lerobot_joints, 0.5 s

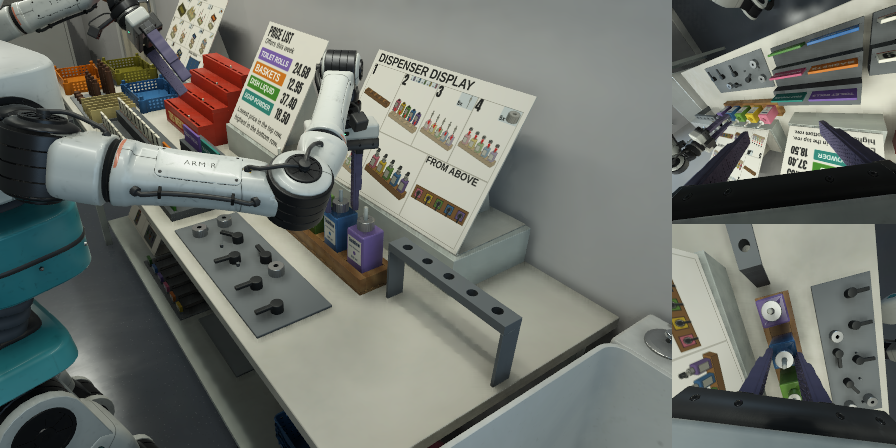R joints 71 44 -56 83 -106 108 161, 528 -311 946, 0 0 -100, -78 63 0, 41. L joints 92 55 -73 91 -67 75 -163, 540 174 1090, 21 -60 -77, 41 77 -48, 128. Torso joints 360. Base. Camera -178 -895 1445, 66 55 -51, 64 -77 0
{"right_j1.pos": 71.1, "right_j2.pos": 44.5, "right_j3.pos": -56.5, "right_j4.pos": 82.7, "right_j5.pos": -106.4, "right_j6.pos": 107.6, "right_j7.pos": 160.8, "right_grip.pos": 32, "left_j1.pos": 92.0, "left_j2.pos": 54.6, "left_j3.pos": -73.5, "left_j4.pos": 91.1, "left_j5.pos": -67.3, "left_j6.pos": 74.8, "left_j7.pos": -163.4, "left_grip.pos": 100, "t1.pos": 360.2, "forward.pos": 0.0, "left.pos": 0.0, "turn_left.pos": 0.0}

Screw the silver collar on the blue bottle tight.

{"right_j1.pos": 74.5, "right_j2.pos": 46.3, "right_j3.pos": -62.4, "right_j4.pos": 82.8, "right_j5.pos": -102.8, "right_j6.pos": 104.2, "right_j7.pos": 127.8, "right_grip.pos": 32, "left_j1.pos": 91.8, "left_j2.pos": 54.7, "left_j3.pos": -73.5, "left_j4.pos": 91.2, "left_j5.pos": -67.3, "left_j6.pos": 74.6, "left_j7.pos": -163.5, "left_grip.pos": 100, "t1.pos": 362.0, "forward.pos": -0.1, "left.pos": 0.1, "turn_left.pos": 0.0}
